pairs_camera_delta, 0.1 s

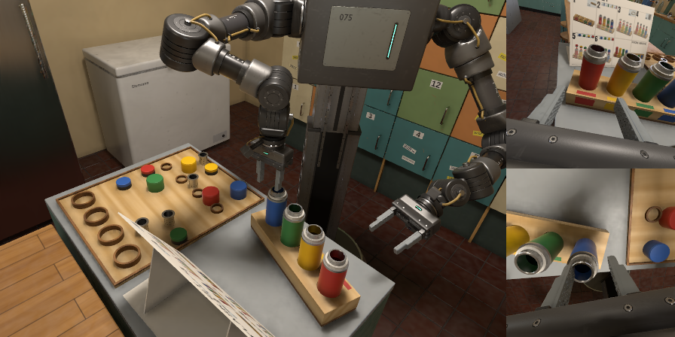R 46 37 971, -3 82 57, -78 -38 50, 51. L 332 172 857, -84 53 -15, -46 -52 72, 74. Base. Camera 1550, 3 -82 -57

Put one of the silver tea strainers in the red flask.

R: position x=-56 y=-2 z=-1 rotation rx=+0.0 ry=+0.8 rz=+0.6 | L: position x=-1 y=+0 z=+0 rotation rx=+0.0 ry=+0.0 rz=-0.1 | base forward=+0 left=+0 turn_left=+0.0
